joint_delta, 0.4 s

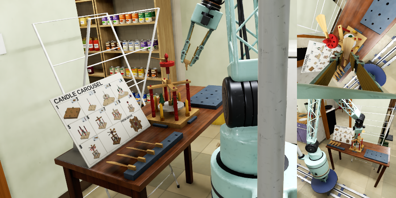R joints 75 16 119 35 52 -21, 331 -520 305, 43 13 -89, -87 -20 -45, 29. Torso joints 25. Base. Camera -14 801 579, 37 -87 -31, -93 -36 -11

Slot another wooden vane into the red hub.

R485506429506464682472 B500500500
